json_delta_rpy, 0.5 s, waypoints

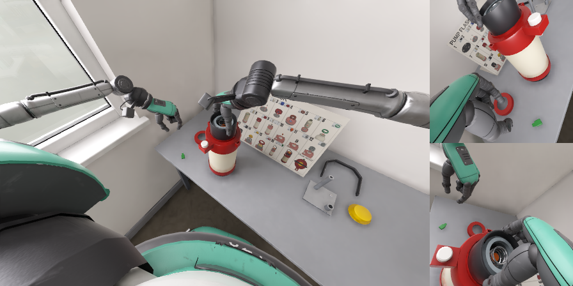R 447 124 1008, 2 6 -100, 75 66 6, 87, tips 15 -4 125, 21 100 126, 4 97 126, -12 94 122, -28 97 106. L 436 333 922, 0 0 -100, -56 83 0, 17, tips 15 -25 124, 16 -69 125, 6 -44 74, -10 -40 66, -22 -39 60. Base. Head 19 48. Camera 106 26 1345, 58 22 -79, 32 -95 -2

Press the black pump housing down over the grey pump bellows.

{"right": {"position": {"x": -0.9, "y": -0.1, "z": -0.7}, "rotation": {"roll": 0.0, "pitch": -0.1, "yaw": 0.0}, "grip": 0.93, "thumb": {"thumb_x": 0.0, "thumb_y": -1.8, "thumb_z": -0.2}, "index": {"index_x": -0.1, "index_y": 1.7, "index_z": -0.6}, "middle": {"middle_x": 0.0, "middle_y": 0.9, "middle_z": 0.0}, "ring": {"ring_x": 0.0, "ring_y": 1.5, "ring_z": 0.0}, "little": {"little_x": 0.0, "little_y": 1.5, "little_z": -0.5}}, "left": {"position": {"x": -0.5, "y": 0.0, "z": 0.1}, "thumb": {"thumb_x": -0.2, "thumb_y": 0.2, "thumb_z": 0.0}, "index": {"index_x": -0.1, "index_y": 0.2, "index_z": 0.0}, "middle": {"middle_x": -0.1, "middle_y": -0.2, "middle_z": -0.6}, "ring": {"ring_x": -0.1, "ring_y": 0.0, "ring_z": -0.2}, "little": {"little_x": 0.2, "little_y": 0.1, "little_z": 0.0}}}
